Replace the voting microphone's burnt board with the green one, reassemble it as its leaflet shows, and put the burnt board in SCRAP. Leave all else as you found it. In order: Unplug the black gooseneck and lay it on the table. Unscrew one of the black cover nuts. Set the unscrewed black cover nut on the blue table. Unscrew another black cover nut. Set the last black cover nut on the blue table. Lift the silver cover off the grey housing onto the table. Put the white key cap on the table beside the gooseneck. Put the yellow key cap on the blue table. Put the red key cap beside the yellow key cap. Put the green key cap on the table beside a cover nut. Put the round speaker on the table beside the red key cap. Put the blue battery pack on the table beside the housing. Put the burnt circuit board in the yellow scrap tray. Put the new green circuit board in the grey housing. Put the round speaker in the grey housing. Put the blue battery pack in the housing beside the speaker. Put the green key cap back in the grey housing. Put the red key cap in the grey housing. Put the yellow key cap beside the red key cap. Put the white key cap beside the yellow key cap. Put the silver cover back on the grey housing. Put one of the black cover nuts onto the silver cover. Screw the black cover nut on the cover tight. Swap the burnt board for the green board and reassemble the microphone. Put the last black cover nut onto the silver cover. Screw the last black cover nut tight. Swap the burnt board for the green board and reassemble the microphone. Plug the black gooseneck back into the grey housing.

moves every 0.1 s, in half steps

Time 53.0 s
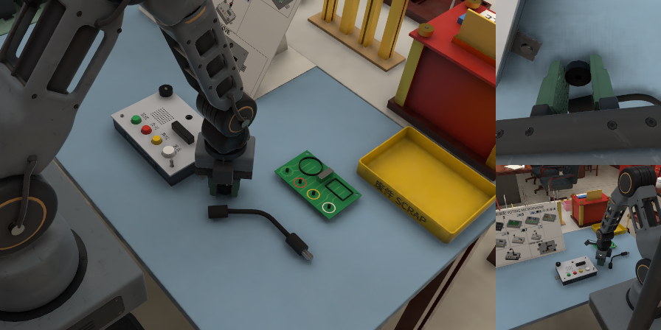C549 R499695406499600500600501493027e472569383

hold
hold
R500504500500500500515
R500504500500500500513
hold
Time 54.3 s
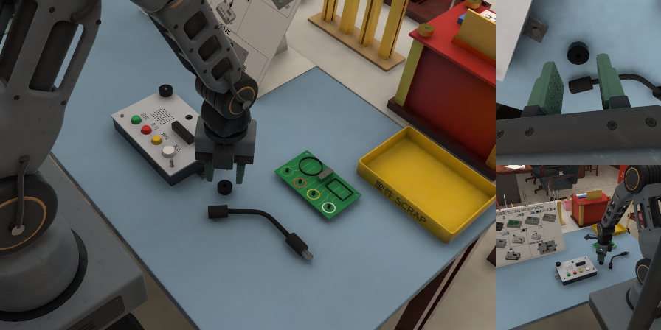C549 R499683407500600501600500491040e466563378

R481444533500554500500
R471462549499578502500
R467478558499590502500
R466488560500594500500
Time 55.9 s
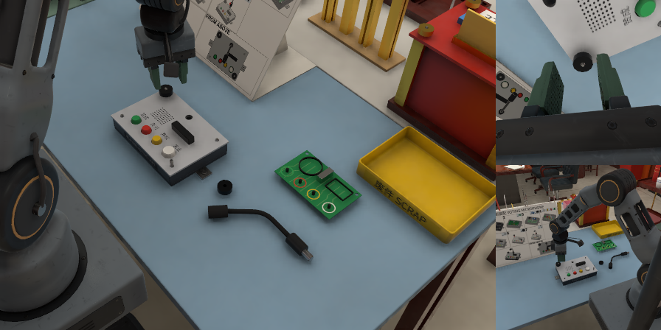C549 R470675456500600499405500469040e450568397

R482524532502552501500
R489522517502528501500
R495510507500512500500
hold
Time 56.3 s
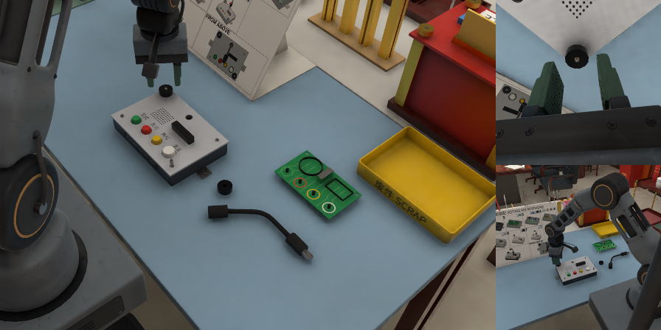C549 R468678460500600500401500488040e450571401

hold
hold
R503514499
R503526499
R503532499
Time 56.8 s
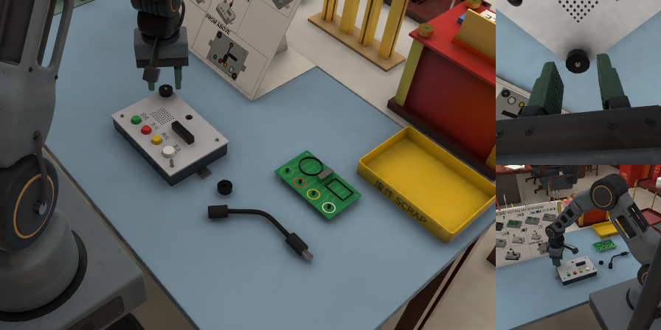C549 R469681460500600500401500488040e450573402

R501528498502498501500
R501516498
hold
R500500500
R500500500500500500460
hold
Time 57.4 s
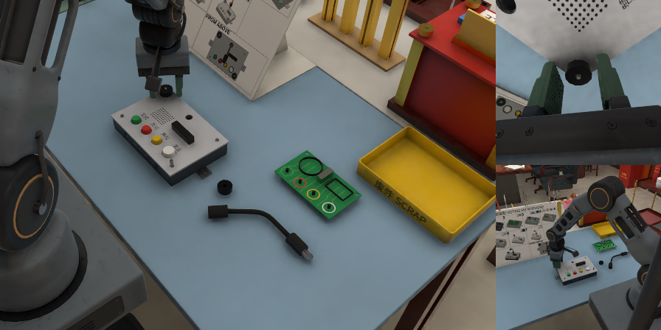C549 R469685459500600500401500487040e451574404

hold
hold
hold
hold
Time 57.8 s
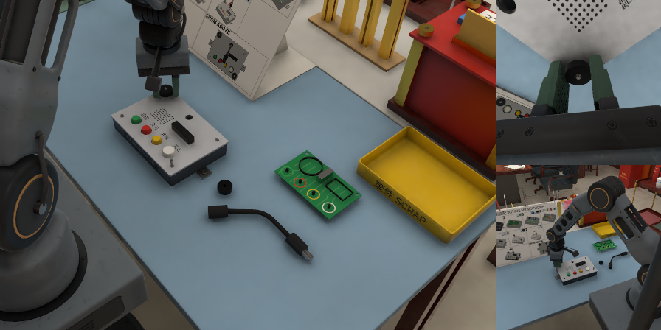C549 R469685459499600500401500487026e451574404

R500500500500494500500
R500500500500454500500
R500500500501412498500
R500500500501394498500
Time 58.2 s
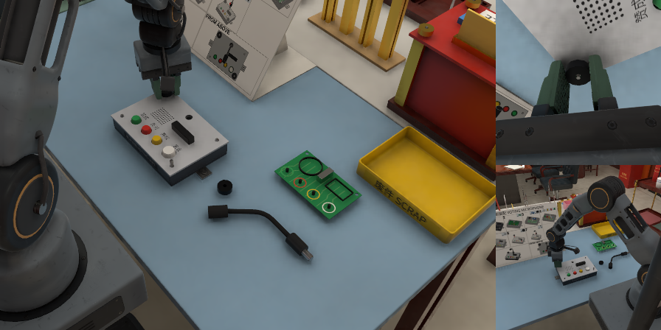C549 R469685459500600500407500463025e451574404

R500500500501392498500
R500500500501392498500
R501500498501390498500
R501500498501390498500
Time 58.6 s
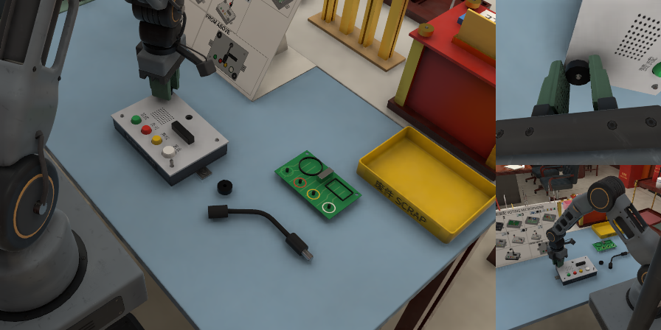C549 R469685459500600500474500403025e451574404

R500500500501392498500
R500500500501390498500
R500500500500392500500
R500500500500392500500
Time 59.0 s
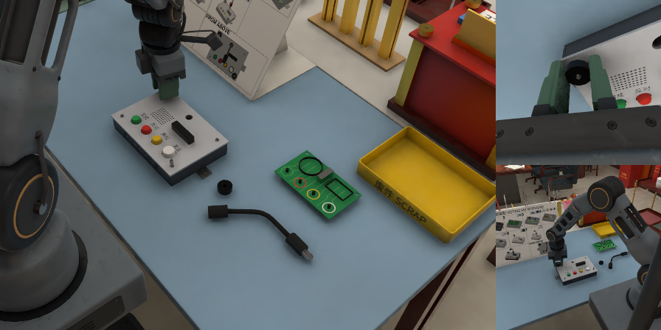C549 R469685459500600500554500416025e451574404

R500500500500390500500
R500500500501390498500
R501500498501392498500
R501500498500392500500
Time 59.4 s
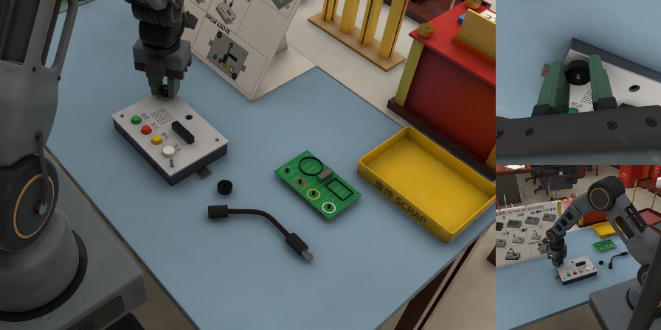C549 R469685459500600500599500483025e451574404

R501500498500392500500
R500500500501390498500
R500500500501390498500
R500500500501392498500
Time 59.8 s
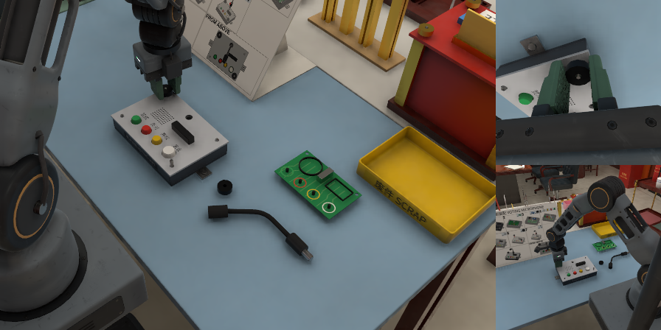C549 R469685459499600500579500562025e451574404

R500500500501392498500
R501500498501390498500
R501500498501390498500
R500500500501392498500
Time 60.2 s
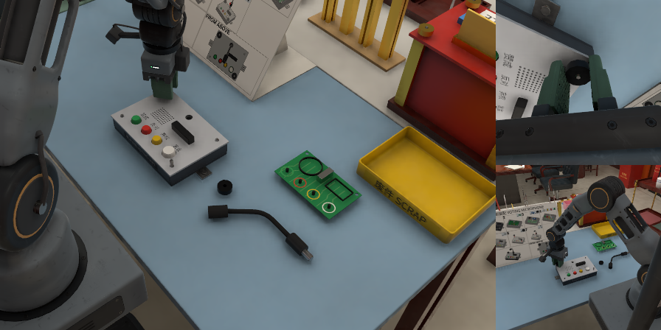C549 R469685459499600500518500598025e451574404

R500500500501392498500
R500502500501392498500
R500502500503398499500
R500502500502436501500
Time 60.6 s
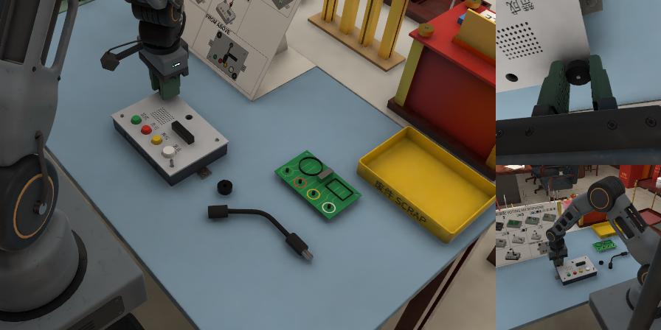C549 R469685459500600500440500580025e451574404

hold
R500502500500498500500
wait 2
R500502500500502500514
R500502500500502500511
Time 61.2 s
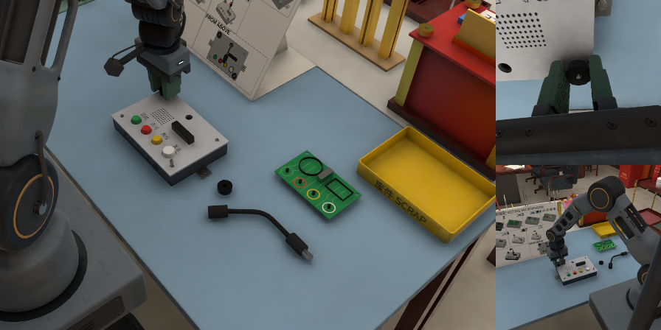C549 R469685459500600500426500567025e451574404

hold
hold
hold
hold
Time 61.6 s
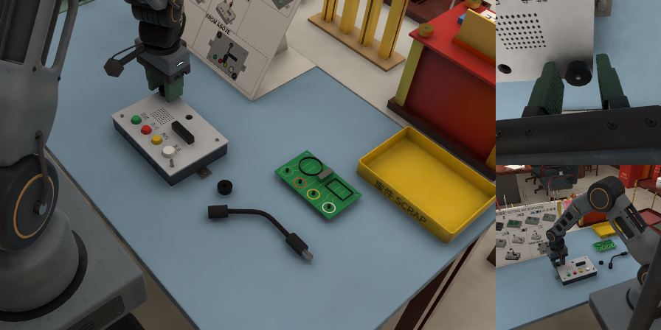C549 R469685459500600500426500568039e451574404

R500498500500508500500
R501498498500546500500
R501500498500586500507
R500500500500604500500
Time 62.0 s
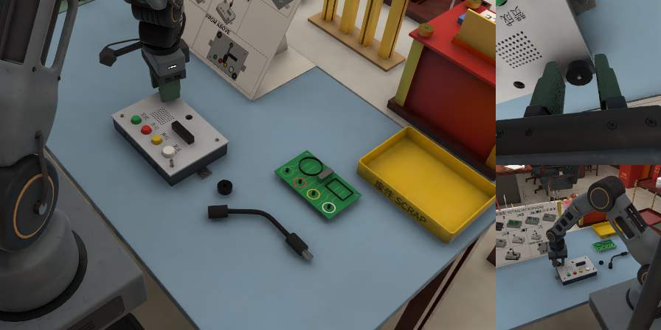C549 R469685459500600500463500593036e451574404

R500500500499608502500
R500500500499608502500
R500500500500610500500
R500500500500610500500
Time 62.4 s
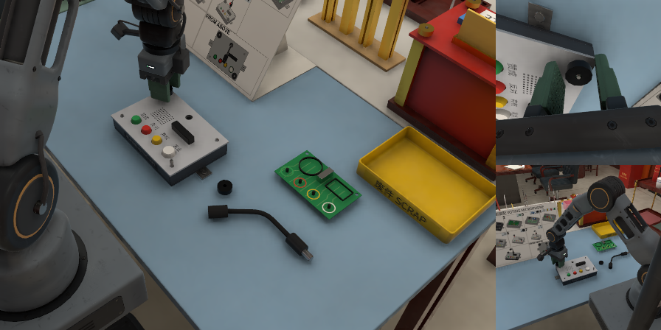C549 R469685459500600500544500590036e451574404

R500500500500608500500
R500500500500608500500
R500500500500610500500
R500500500500608500500
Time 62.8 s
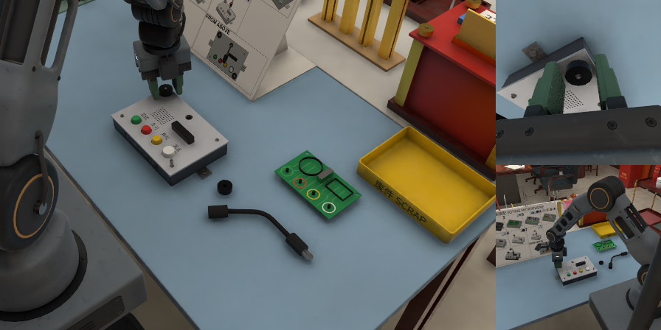C549 R469685459500600500596500528036e451574404

R500500500499608502500
R500500500499608502500
R500500500500608500500
R500500500500608500500
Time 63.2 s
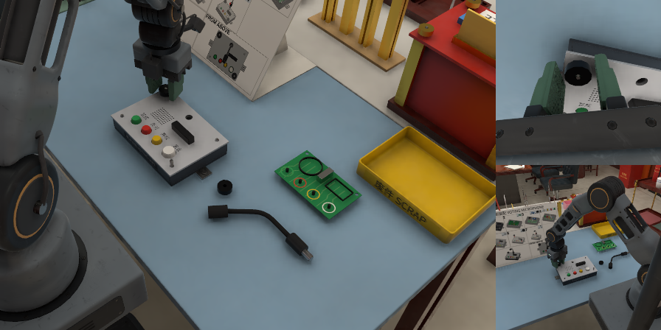C549 R469685459500600500586500448036e451574404

R500500500500610500500
R502500501500610500500
R500500500502608501500
R500500500502608501500
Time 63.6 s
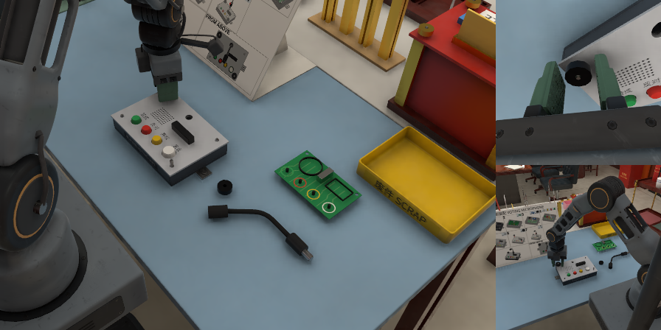C549 R469685459500600500529500404036e451574404

R500498500499608502500
R500500500499608502500
R501500498500610500500
R501500498500610500500
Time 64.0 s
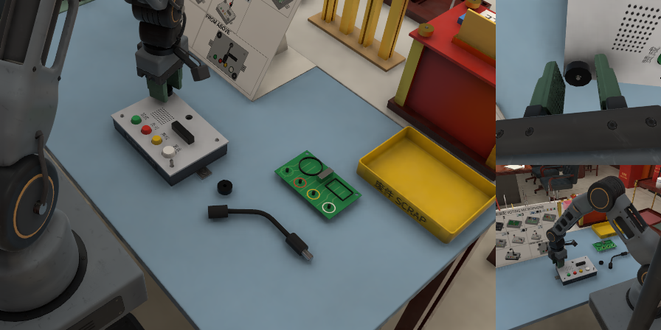C549 R469685459500600500440500420036e451574404

R500500500500608500500
R500500500500608500500
R500500500500600500500
R500500500500562500500
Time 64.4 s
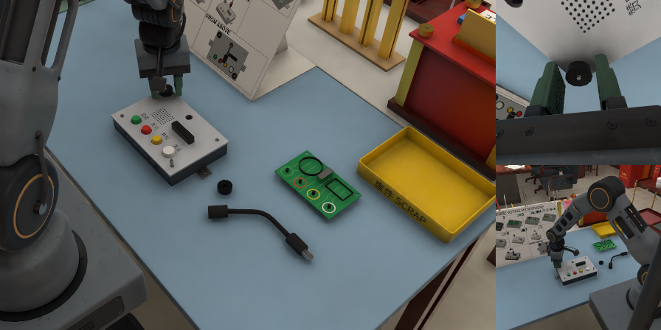C549 R469685459500600500401500483036e451574404

R500500500500522500500
hold
R500498500500500500464
hold
R500500500
hold
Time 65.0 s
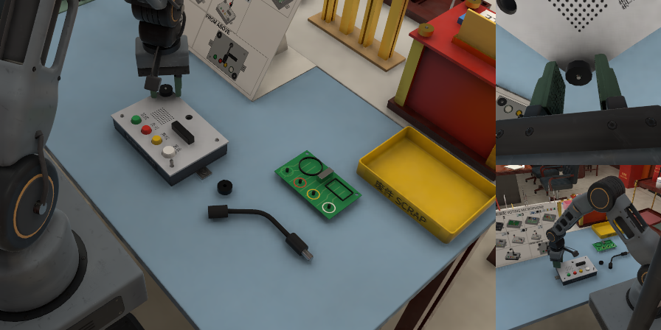C549 R469685459500600500401500487036e451574404

hold
hold
hold
hold
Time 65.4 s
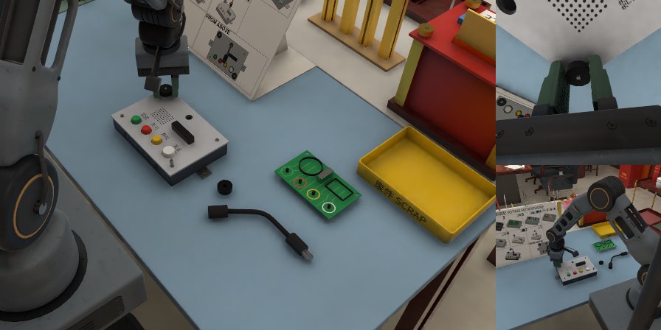C549 R469685459500600500401500487025e451574404

R500500500500492500500
R500500500500454500500
R500500500500412500500
R500500500500394500500
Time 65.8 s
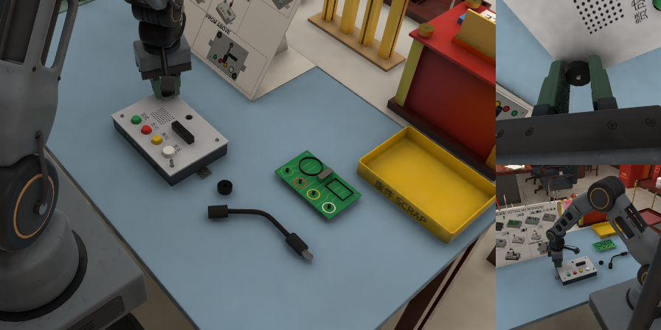C549 R469685459500600500411500454025e451574404

R500500500500392500500
R500500500500392500500
R500500500500392500500
R500500500500390500500
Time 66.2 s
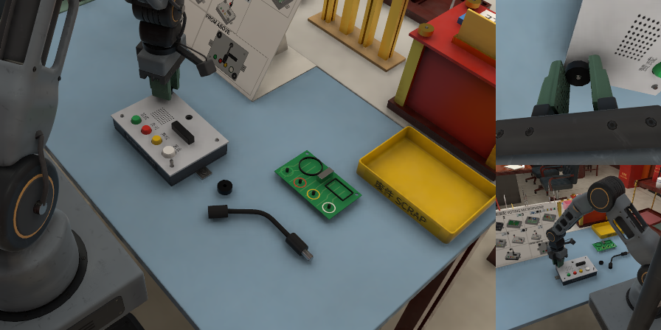C549 R469685459500600500474500403025e451574404

R500500500501390498500
R500500500501392498500
R500500500500392500500
R501500498500390500500
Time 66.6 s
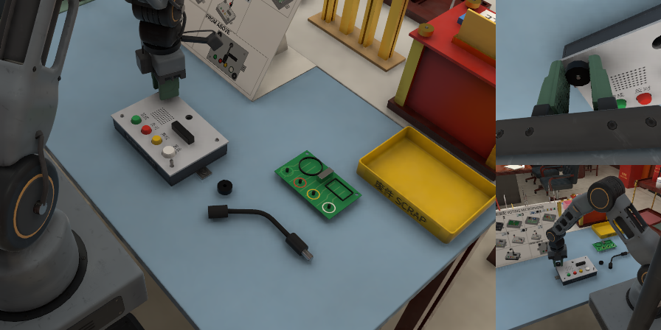C549 R469685460500600500554500416025e451574404

R501500498500390500500
R501500498501392498500
R501500498501392498500
R501500498500392500500
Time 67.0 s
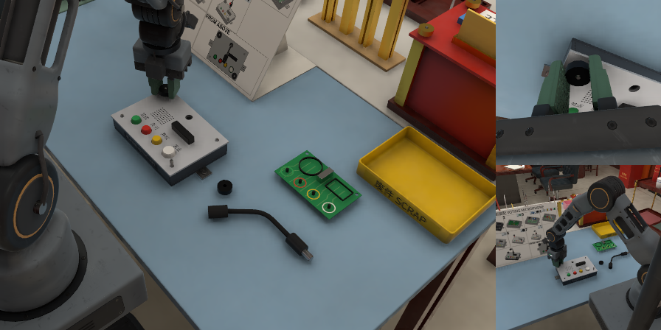C549 R469685460500600500599500483025e451574404

R501500498500390500500
R501500498501390498500
R501500498501392498500
R501500498501392498500
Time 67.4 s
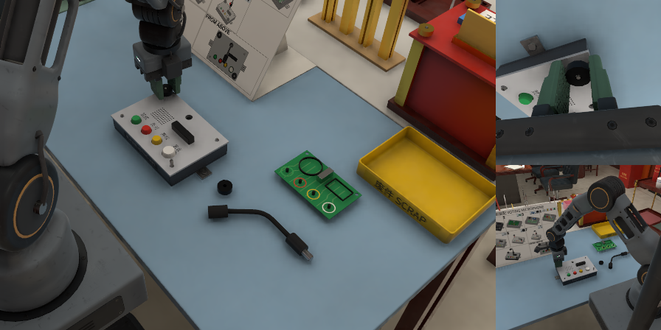C549 R469685460499600500585500553025e451574404

R501500498501392498500
R501502498501390498500
R501502498501390498500
R501502498501390498500
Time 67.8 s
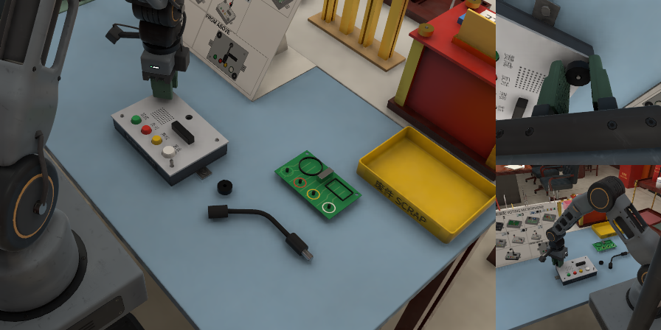C549 R469685459499600500508500600025e451574404

R501502498501390498500
R503502499503390499500
R502502501503400499500
R500502500500438500500
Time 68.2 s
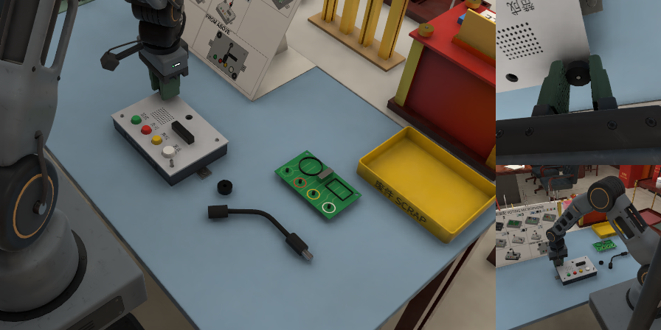C549 R469685459500600500433500574025e451574404

R500502500500478500500
hold
hold
R502502501500500500514
R502502501500500500511
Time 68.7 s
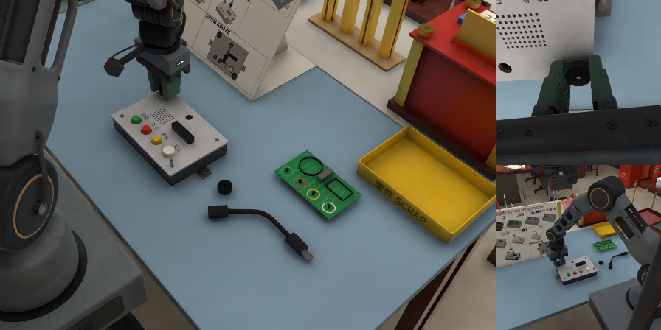C549 R469685459500600500426500567025e451574404

hold
hold
hold
hold
R500500500500526500500
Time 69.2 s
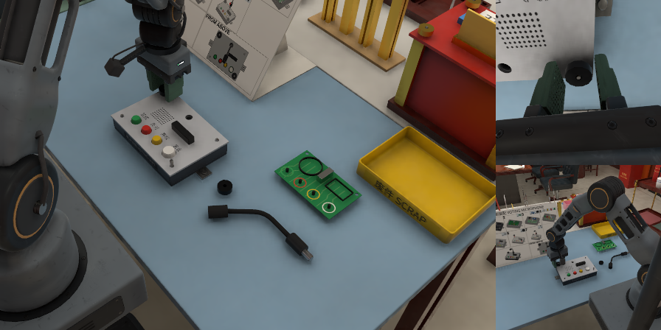C549 R469685459500600500426500567036e451575404

R500500500500570500500
R500500500500600500500
R500500500500608500500
R498498499500608500500
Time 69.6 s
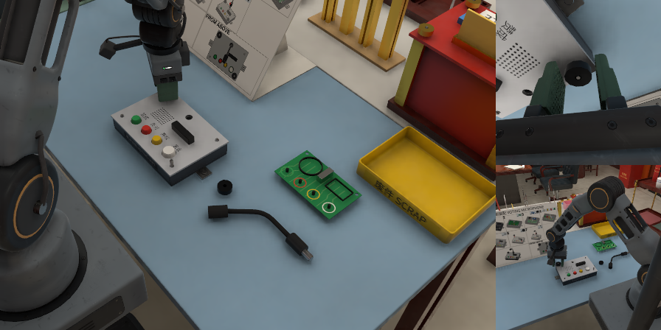C549 R469685460500600500483500599036e451575404

R498498499500608500500
R501500498500610500500
R501500498500610500500
R500500500499608502500
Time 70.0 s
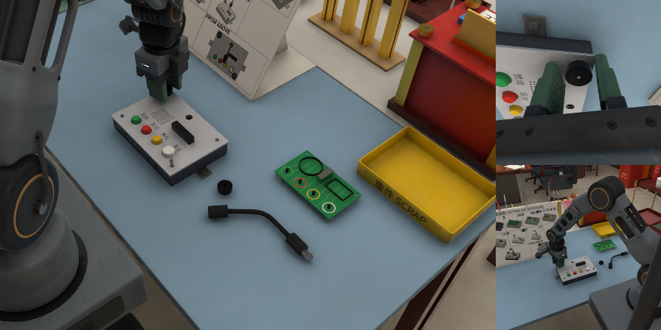C549 R469685459500600500561500579036e451574404

R500500500501608503500
R502500501500608500500
R500500500500608500500
R500500500500608500500
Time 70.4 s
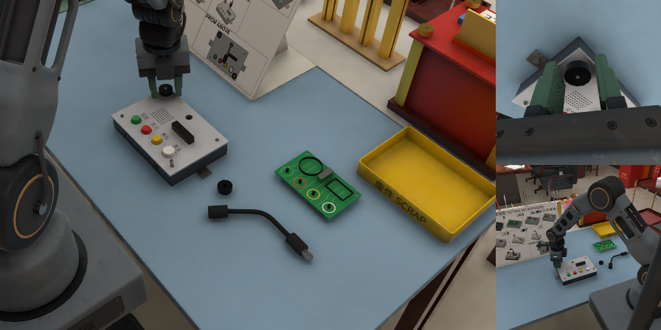C549 R469685459500600500600500508036e451574404

R500500500499608502500
R500500500499610502500
R500500500500610500500
R500500500500608500500
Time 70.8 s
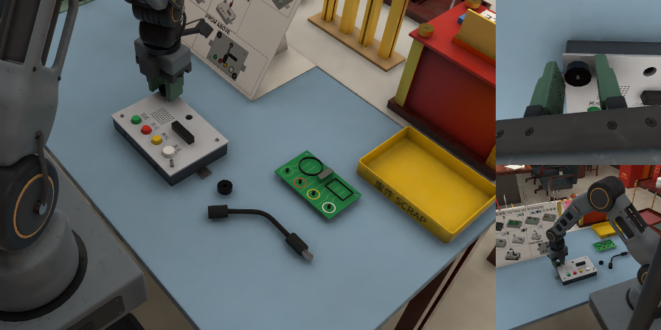C549 R469685459500600500573500431036e451574404

R500500500500608500500
R500500500500610500500
R500500500500608500500
R500500500500608500500
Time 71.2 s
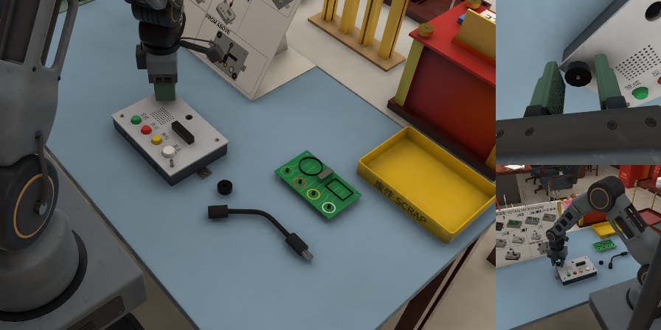C549 R469685459500600500499500400036e451574404

R500500500501610503500
R500500500502608501500
R501498498500608500500
R500500500499608502500
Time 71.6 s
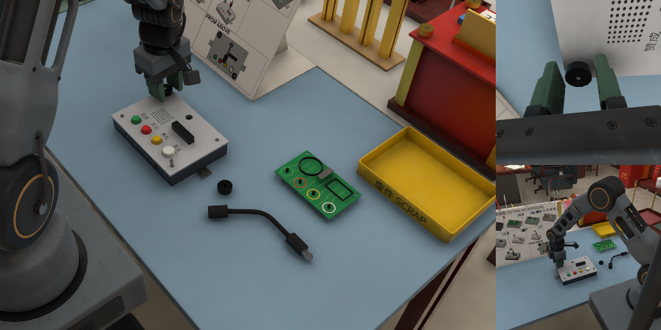C549 R469685459500600500425500434036e451574404

R500500500499608502500
R500500500500584500500
R500500500500540500500
hold
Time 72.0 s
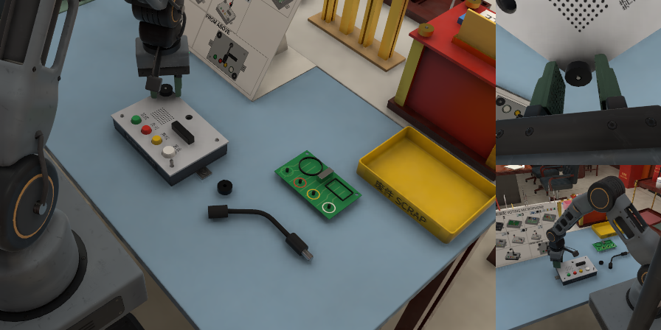C549 R469685459500600500401500487036e451574404

hold
R500498500501500498464
hold
R500500500
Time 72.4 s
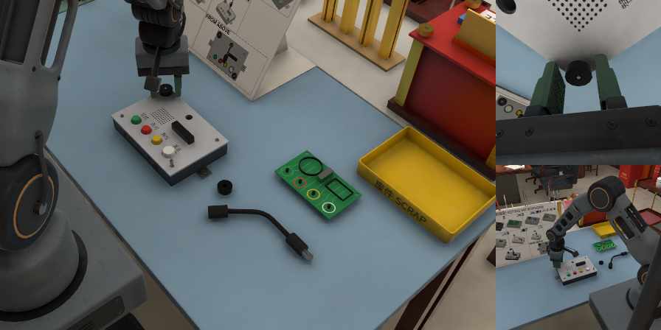C549 R469685459500600501401500488036e451574404

hold
hold
hold
hold
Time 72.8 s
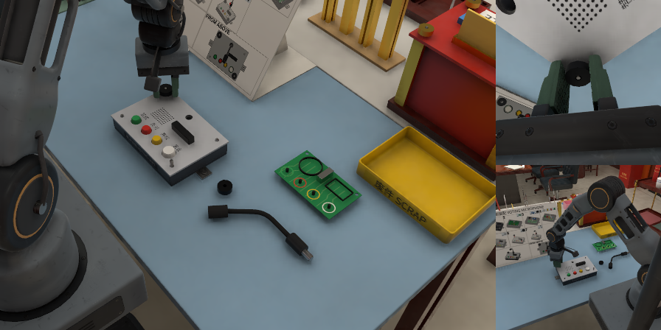C549 R469685459500600500401500487025e451574404

hold
R500500500500474500500
R500500500500430500500
R500500500500402500500
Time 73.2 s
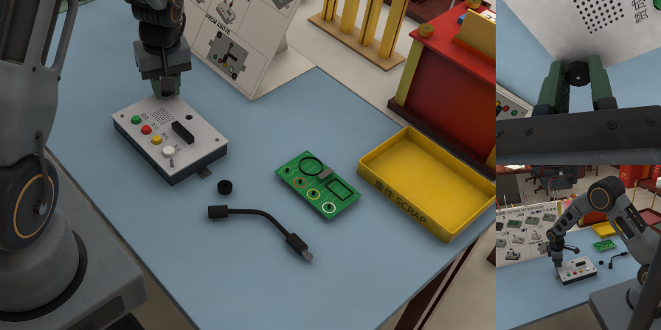C549 R469685459500600500411500454025e451574404

R500500500500394500500
R500500500500390500500
R500500500501390498500
R500500500501392498500
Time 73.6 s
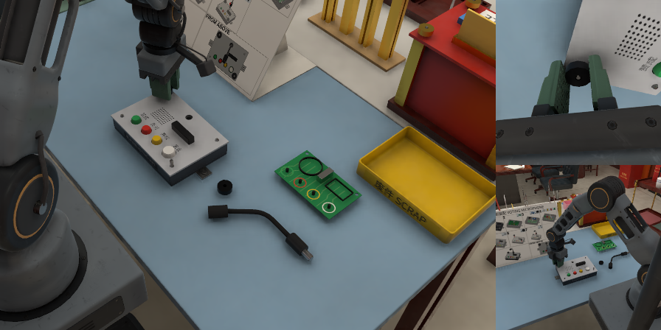C549 R469685459500600500474500404025e451574404

R500500500501390498500
R500500500501390498500
R500500500501392498500
R501500498501392498500
